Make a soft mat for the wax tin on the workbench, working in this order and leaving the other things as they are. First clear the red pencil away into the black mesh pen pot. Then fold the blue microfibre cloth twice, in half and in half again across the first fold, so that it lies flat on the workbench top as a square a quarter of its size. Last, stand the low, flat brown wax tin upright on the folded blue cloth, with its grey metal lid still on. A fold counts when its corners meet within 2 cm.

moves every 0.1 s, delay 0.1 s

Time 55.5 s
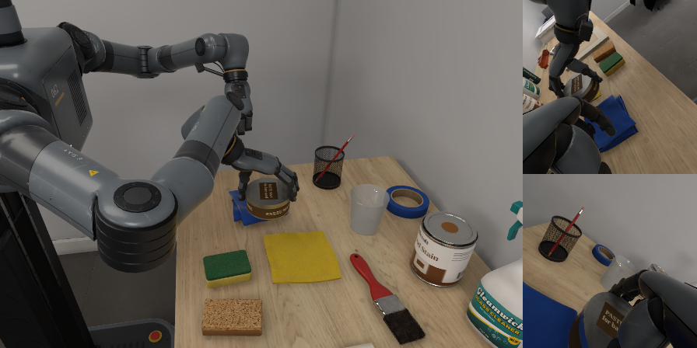C533 R504633431514599501599486508096t517487621i529605624m506607624r482602622e463578343 L484623485496599514473486595035t517489624i527419625m506456575r487460566e410594551

R513496450 L501521452494496498500t500499500i500499500m500500501r500500501
R513497451 L501523454494496498500t500504500m500500502
R512497456 L502526458495497498500r500500502
R508498468 L502528466495497498500
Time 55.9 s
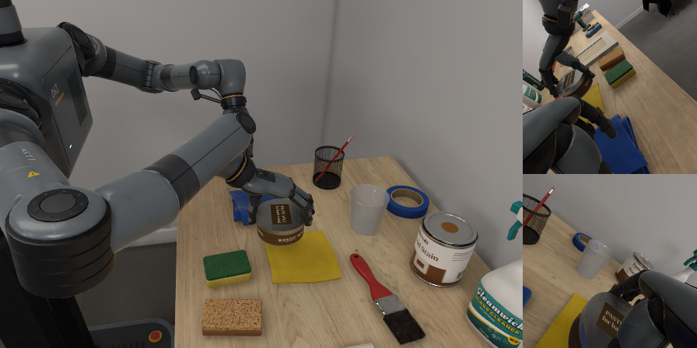C533 R510632410513599501599486508096t517487621i529605624m506607624r482602622e450569326 L484633464498600506468494595030t517486624i526421625m506456575r487460567e415603544

R505498481 L502527474496498498500
R502498492 L502523483497499499500
R501498499499500499500 L501517490498499499500
L500509495
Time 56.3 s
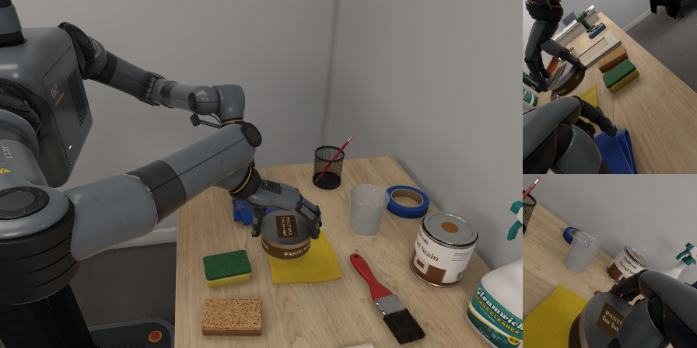C533 R512632402514599501599486508096t517487621i529605624m506607624r482602622e444564321 L486643453499600501466499594033t517487624i527420625m506456575r487460567e416610537

R499499500
L500499500
hold
Rt498521504i498483504r501494501
